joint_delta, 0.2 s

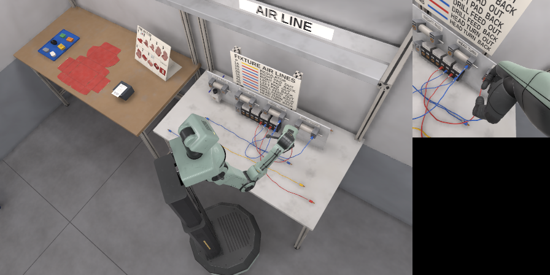R joints -7 16 123 26 -105 -16, 550 172 270, -5 11 -99, 76 65 4, 12, tips 22 34 129, 23 78 130, 8 53 90, -13 48 80. Torso joints 805. Base. Camera 40 -617 1925, 4 51 -86, 93 -33 -15

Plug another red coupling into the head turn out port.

R513489508481503567501t500500500i500501500m500500500r500500500 B500500500
